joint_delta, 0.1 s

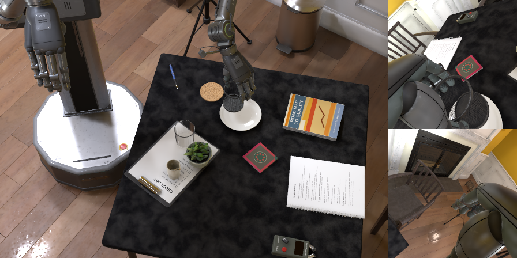R joints 117 1 41 11 -116 32, 703 102 1546, 0 0 -100, 100 0 0, 114, tips 18 -13 147, 25 124 148, 5 125 149, -15 125 145, -33 123 122. L joints -25 82 120 36 -53 69, 418 636 936, 0 0 -100, -88 -47 0, 70, tips 18 -19 148, 25 -109 150, 5 -104 149, -15 -102 145, -31 -101 131. Torso joints 800. Camera 1628 283 2614, -53 9 -84, 17 99 -1

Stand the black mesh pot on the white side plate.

L501465458479494507485t500484498i499507500m500509499r500500500l499496498
